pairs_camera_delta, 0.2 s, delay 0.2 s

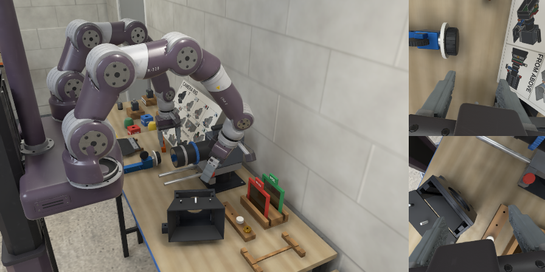R 26 108 1092, -35 74 58, 43 -42 80, 94. L -147 23 1441, 3 87 50, 94 -20 29, 64. Base. Camera 823, 1 -88 -47

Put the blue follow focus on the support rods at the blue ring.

R: position x=+0 y=+0 z=+0 grip=+1 | L: position x=-19 y=-4 z=+8 rotation rx=-1.8 ry=-31.6 rz=-16.0 | base forward=+0 left=+0 turn_left=+0.0
